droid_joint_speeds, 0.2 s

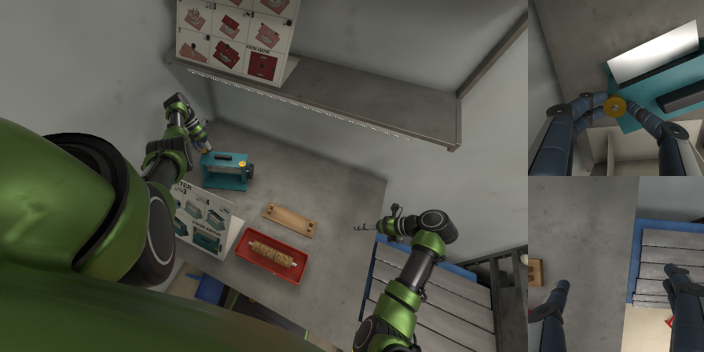R joints 12 6 97 41 -106 74, 518 -239 1003, 17 0 -98, 17 -98 3, 126, tips 0 -75 146, 12 74 147, -12 74 147. L joints 40 48 33 27 -112 42, 557 563 1021, 0 -1 -100, -18 -98 1, 24, tips 0 22 145, 12 -20 147, -12 -20 146. Torso joints 816. Base. Head 26 57. Camera 98 32 1808, 48 23 -84, 44 -90 0

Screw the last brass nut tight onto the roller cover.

[0.00, 0.00, -0.01, 0.00, 0.00, 0.00, 0.00, 0.000, 0.000, 0.000, 0.000, 0.000, 0.000, 0.000, 0.000, 0.000, 0.00, 0.03, -0.05, 0.00, 0.02, -0.01, 0.76, 0.000, 0.017, 0.001, 0.000, -0.015, 0.001, 0.000, -0.015, 0.001, 0.000, 0.000, 0.000, 0.00, 0.00, 0.00]
